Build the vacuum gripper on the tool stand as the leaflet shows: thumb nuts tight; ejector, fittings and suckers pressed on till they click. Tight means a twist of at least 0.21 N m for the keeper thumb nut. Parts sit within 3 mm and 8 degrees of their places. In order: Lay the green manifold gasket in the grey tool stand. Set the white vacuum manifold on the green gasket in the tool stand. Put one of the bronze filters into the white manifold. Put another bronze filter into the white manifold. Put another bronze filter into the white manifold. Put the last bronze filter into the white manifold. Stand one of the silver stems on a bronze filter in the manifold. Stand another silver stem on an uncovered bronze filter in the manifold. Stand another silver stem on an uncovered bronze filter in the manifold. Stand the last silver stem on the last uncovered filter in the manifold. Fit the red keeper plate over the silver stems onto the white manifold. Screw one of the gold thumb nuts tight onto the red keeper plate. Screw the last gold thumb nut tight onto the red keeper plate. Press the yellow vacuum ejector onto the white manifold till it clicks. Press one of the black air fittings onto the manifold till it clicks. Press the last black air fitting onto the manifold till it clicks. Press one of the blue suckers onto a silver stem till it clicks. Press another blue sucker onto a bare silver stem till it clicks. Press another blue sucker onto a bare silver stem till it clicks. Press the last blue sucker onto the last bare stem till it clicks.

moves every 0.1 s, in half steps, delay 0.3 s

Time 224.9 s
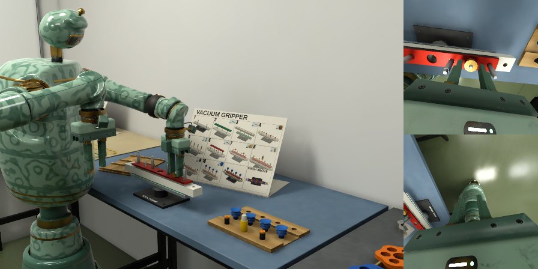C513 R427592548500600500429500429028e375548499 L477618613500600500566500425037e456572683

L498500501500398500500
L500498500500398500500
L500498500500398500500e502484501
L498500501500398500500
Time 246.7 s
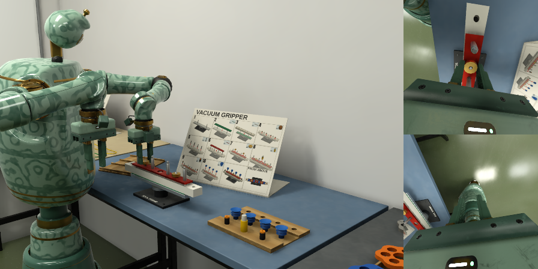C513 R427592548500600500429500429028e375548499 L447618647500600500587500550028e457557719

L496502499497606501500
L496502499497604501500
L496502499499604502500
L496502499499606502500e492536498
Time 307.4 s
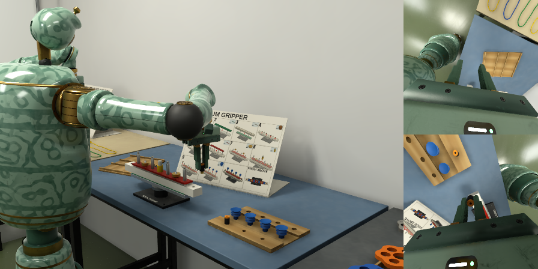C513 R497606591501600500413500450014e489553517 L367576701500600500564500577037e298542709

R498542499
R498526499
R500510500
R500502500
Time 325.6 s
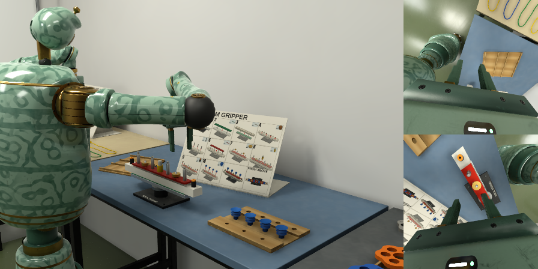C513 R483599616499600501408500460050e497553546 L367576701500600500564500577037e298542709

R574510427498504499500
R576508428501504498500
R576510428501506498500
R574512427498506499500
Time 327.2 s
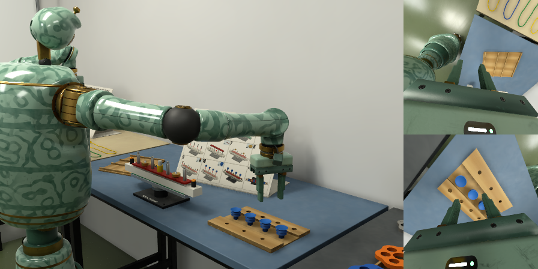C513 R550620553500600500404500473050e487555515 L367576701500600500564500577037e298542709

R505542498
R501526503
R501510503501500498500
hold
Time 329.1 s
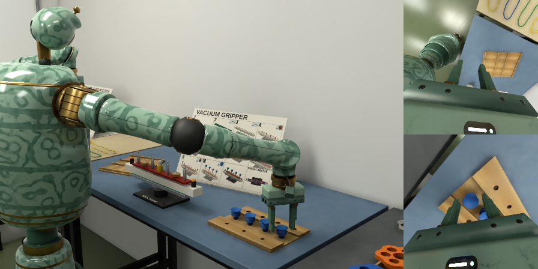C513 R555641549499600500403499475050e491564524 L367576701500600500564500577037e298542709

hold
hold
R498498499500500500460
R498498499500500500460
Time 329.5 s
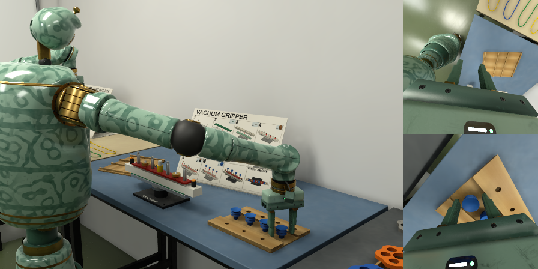C513 R555644549499600500403499474050e491566526 L367576701500600500564500577037e298542709

R500500500500500500460
R500500500500500500490
R500500500500500500490
R500500500500500500490
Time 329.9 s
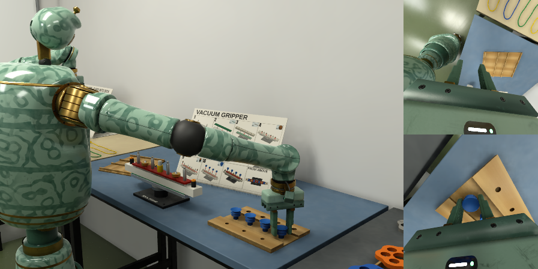C513 R555644549499600500403499475034e491566525 L367576701500600500564500577037e298542709

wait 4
R495478502
R487458507
R472446519
R454444534
R439444544
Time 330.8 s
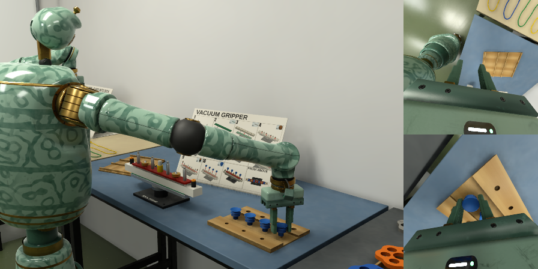C513 R555641550500600499403499475033e491565524 L367576701500600500564500577037e298542709

R431444551
R427446554
R426452555
R423456556
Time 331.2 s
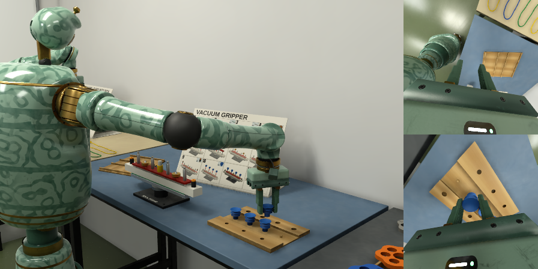C513 R544628558500600499403500474033e488559516 L367576701500600500564500577037e298542709

R423460558
R420462559
R422462560
R422464560
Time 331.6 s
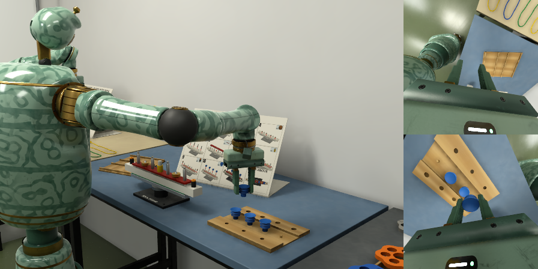C513 R528618570500600499403500474033e485555511 L367576701500600500564500577037e298542709

R419466560500500500500
R418470562
R419476560
R422480560
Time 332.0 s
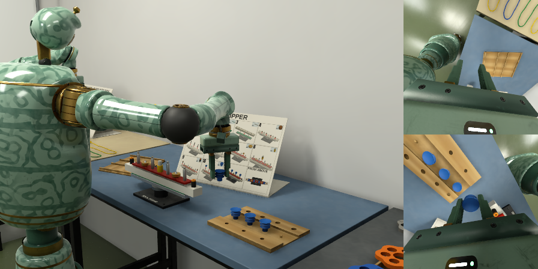C513 R510610583500600499403500475033e487554513 L367576701500600500564500577037e298542709

R428484556502500501500e521498553
R444490544
R461494529
R478498515
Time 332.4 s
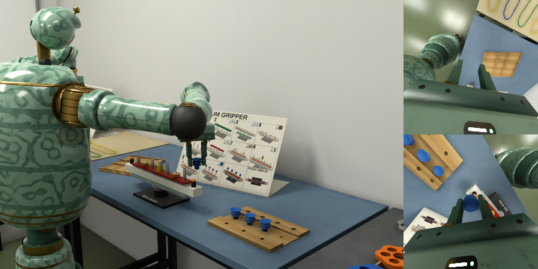C513 R493605596501600499403501475033e491555522 L367576701500600500564500577037e298542709

R490500506
hold
hold
hold
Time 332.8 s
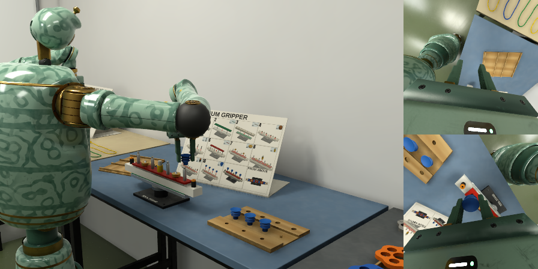C513 R485604601500600500403500475033e494554529 L367576701500600500564500577037e298542709

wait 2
R498506512
R496512523501500503500
R496516523
R498516517
R498514508
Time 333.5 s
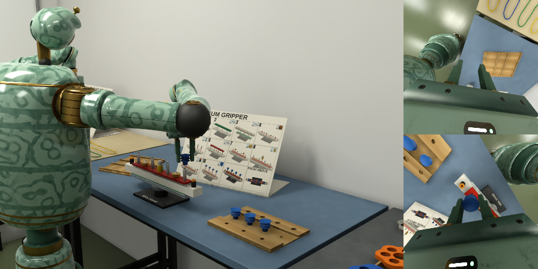C513 R485604602500600500403500475033e494555530 L367576700500600500564500577037e298542709

R499510502
R498510499
hold
hold
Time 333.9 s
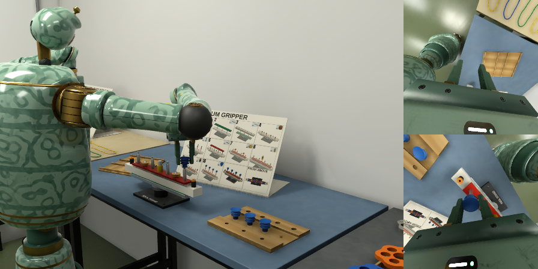C513 R485608606499600500403499475034e495557534 L367576701500600500564500577037e298542709

R500508500
R502504501
hold
R499504502
hold
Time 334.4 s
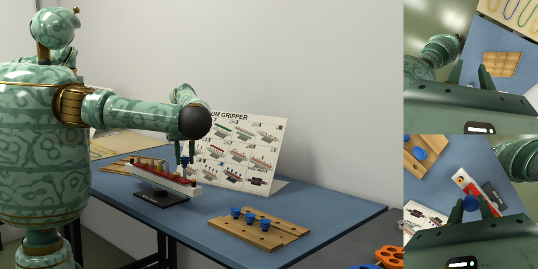C513 R485608606499600500403499475033e495557534 L367576700500600500564500577037e298542709

R497502501
R498498499
R497498496
hold
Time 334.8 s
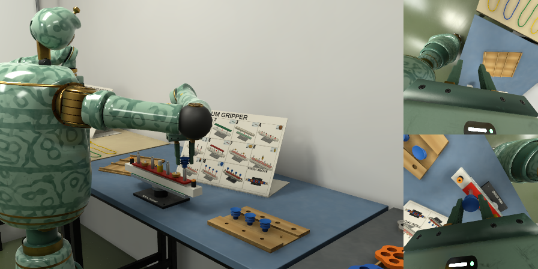C513 R484608607499600500403499475033e495557534 L367576701500600500564500577037e298542709

R500500496
R502500496
hold
R504500497
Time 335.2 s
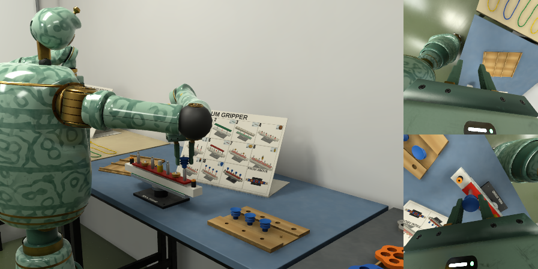C513 R484608606499600501403499475033e495557534 L367576701500600500564500577037e298542709

R503500499
R501504498
R501506498
hold
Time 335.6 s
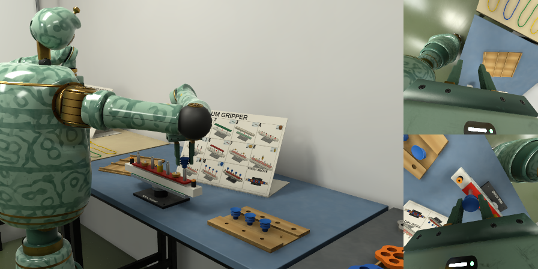C513 R484608606499600501403499475034e495557534 L367576701500600500564500577037e298542709

R501502498
hold
hold
R501506498
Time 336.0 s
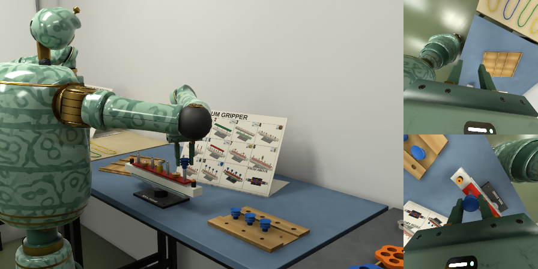C513 R484609606499600500403499475033e495557534 L367576701500600500564500577037e298542709

R501510498
R501512498
R501520498
R501524498
R501526498
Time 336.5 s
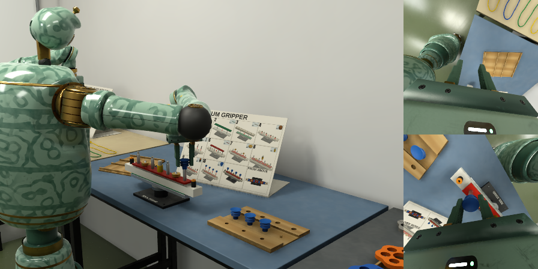C513 R484609606499600500403499475033e495558534 L367576701500600500564500577037e298542709

hold
hold
hold
R502518496
R502508496
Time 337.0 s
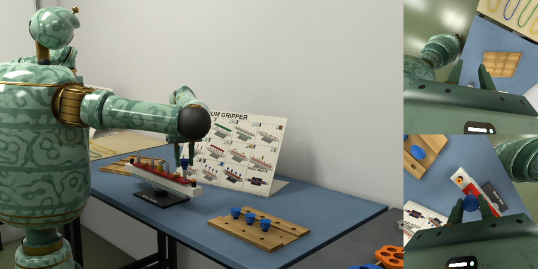C513 R484610607500600501403500475033e495558534 L367576700500600500564500577037e298542709

R501500498
R501494498
R501492498
hold
hold
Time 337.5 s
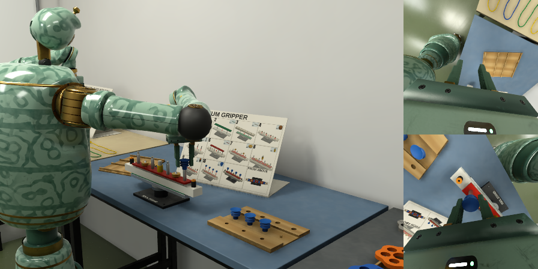C513 R484610607500600501403500475034e495558534 L367577701500600500564500577037e298542709

R501496498
R501498498499500502514
hold
R501500498
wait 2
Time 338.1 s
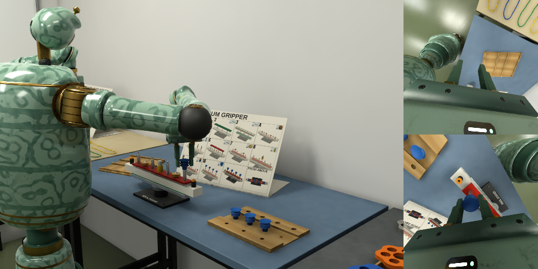C513 R484610606499600500403499475045e495558534 L367576701500600500564500577037e298542709

hold
R499478497
R503456495500500500503
R517448486
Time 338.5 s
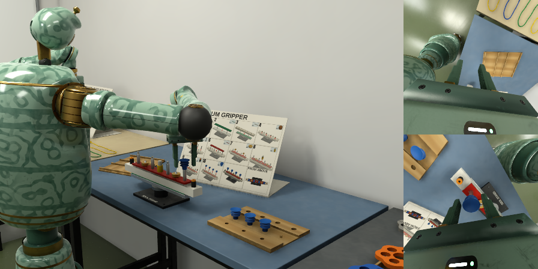C513 R485610606499600500403499475047e495558534 L367576701500600500564500577037e298542709

R533450473
R554456456
R568464444
R575480439
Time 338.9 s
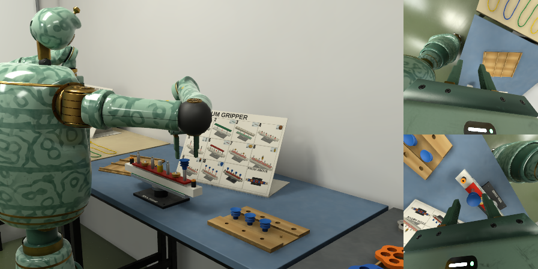C513 R487601604499600500403499475050e495554532 L367576701500600500564500577037e298542709

R578496438
R578512438
R576524437499500497500
R576530437
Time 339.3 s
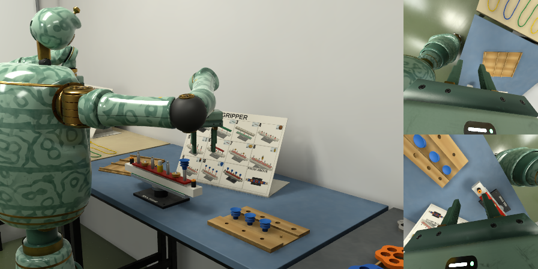C513 R503594592498600500403499475050e491549522 L367576701500600500564500577037e298542709

R577532439
R576538441
R572546444
R567556445
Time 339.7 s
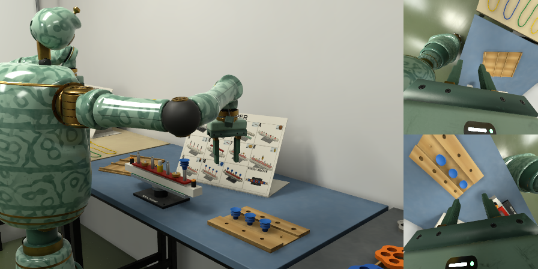C513 R518599580499600500403499474050e487550514 L367576701500600500564500577037e298542709

R562564450499500497500
R557570454
R553574458
R539572471
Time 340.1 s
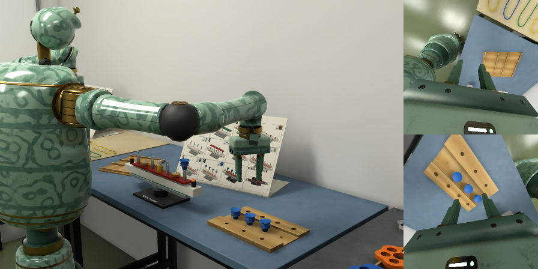C513 R535611566499600500403499475050e486552512 L367576701500600500564500577037e298542709

R523568483
R510556494
R503544499
R499524502
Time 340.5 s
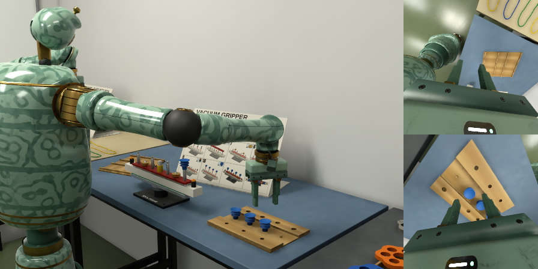C513 R545626558499600500403499475050e488557515 L367576701500600500564500577037e298542709

R499510502
hold
hold
hold
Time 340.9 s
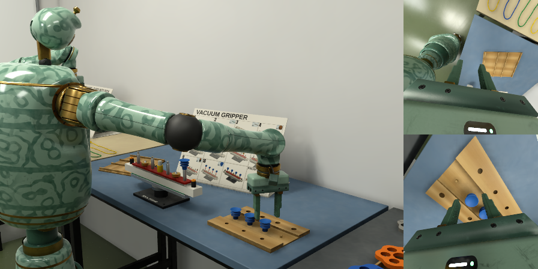C513 R546634557500600500403500474050e488560517 L367576701500600500564500577037e298542709

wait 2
R498510508
R496520516
R496526516
R497528510
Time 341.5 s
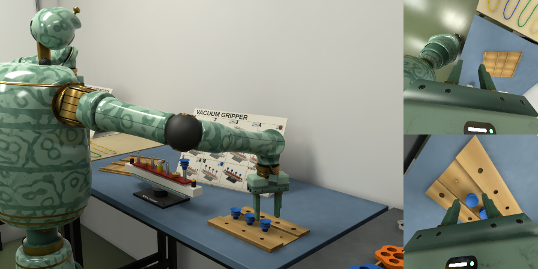C513 R546635558500600500403500475050e488560517 L367576701500600500564500577037e298542709

R498526504
R499522502
R500514500
R500506500
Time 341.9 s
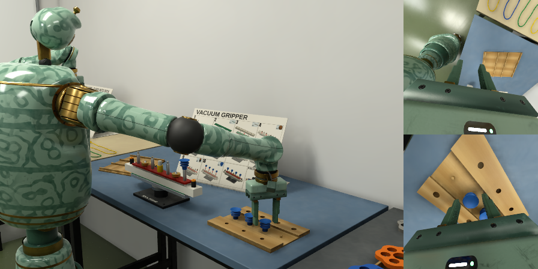C513 R545641560500600500403500475050e489563520 L367576701500600500564500577037e298542709

hold
hold
R498498499500500500460
R498498499500500500460
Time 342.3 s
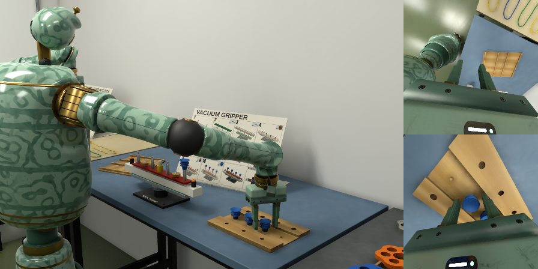C513 R545644561500600500403500475050e489564521 L367576701500600500564500577037e298542709

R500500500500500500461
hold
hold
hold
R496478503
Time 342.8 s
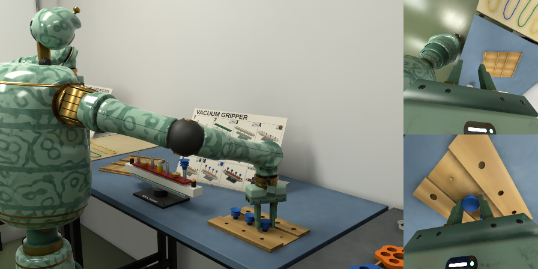C513 R545644561500600500403500475034e489564521 L367576701500600500564500577037e298542709

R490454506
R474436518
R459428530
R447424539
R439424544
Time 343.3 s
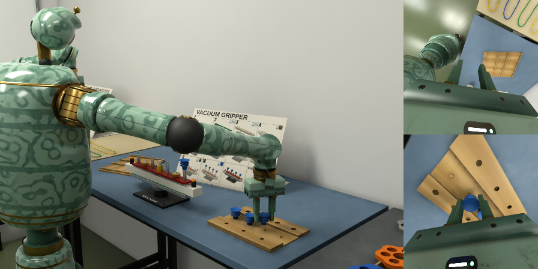C513 R544637562500600500403500475034e489562519 L367576701500600500564500577037e298542709

R435428548
R432432554
R428438556
R424444559
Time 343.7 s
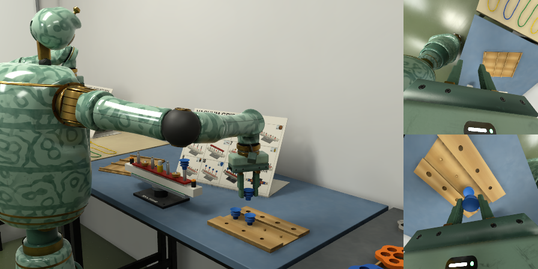C513 R533622569501600500403501475034e487556514 L367576701500600500564500577037e298542709

R422450560
R419454560e516484529
R418456562
R418458562
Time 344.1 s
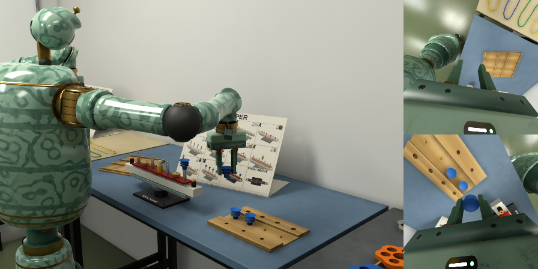C513 R516607583501600500403501475033e488553515 L367576701500600500564500577037e298542709

R417462564
R416470566
R415486567
R413502566500500500500
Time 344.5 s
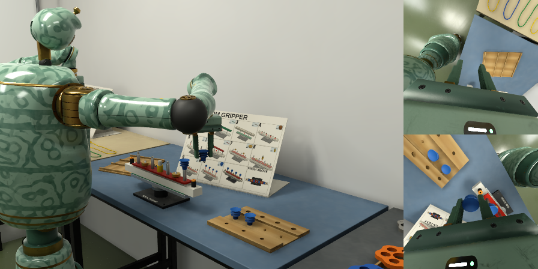C513 R498598596501600500403500475033e491550523 L367576701500600500564500577037e298542710

R418516562
R428528556
R453536536
R478536515
